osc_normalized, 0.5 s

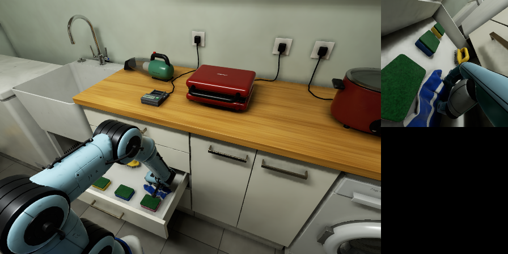R 666 -265 19, 19 -21 -96, 82 57 4, 39, tips 18 29 147, 25 88 149, 5 84 148, -15 82 145, -33 84 130. Camera -63 -197 1000, 73 -29 -62, -38 -92 -2

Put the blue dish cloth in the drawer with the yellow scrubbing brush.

[-0.002, 0.005, 0.001, 0.000, 0.000, 0.000, -0.01, -0.003, -0.064, 0.001, -0.001, 0.048, 0.000, 0.000, 0.065, 0.005, -0.003, 0.061, 0.006, 0.002, 0.059, 0.003]
